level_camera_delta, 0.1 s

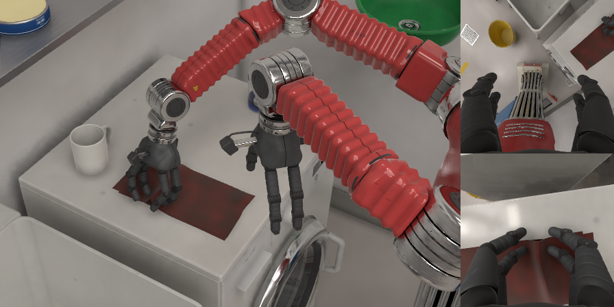R -163 1097 1069, -19 95 -25, -80 1 60, 35, tips 18 -25 147, 18 26 146, -18 26 146, -18 -25 147. L 79 830 824, 0 100 0, -25 0 97, 126, tips 18 74 147, 18 -74 147, -18 -74 147, -18 74 147. Camera 1973, 1 67 74, 100 -1 0

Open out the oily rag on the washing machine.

R500500500500500500493t500504500i500495500m500496500r500505500 L500500500500500500500
